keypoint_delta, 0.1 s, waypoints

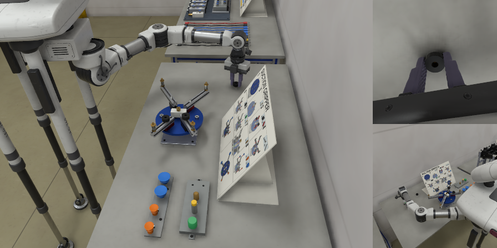R 200 801 1273, 0 100 0, 86 0 -52, 28. Base. Camera 820, -3 63 77, 100 5 0

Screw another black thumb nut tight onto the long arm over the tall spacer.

R499468498523501486475501515 B500500500
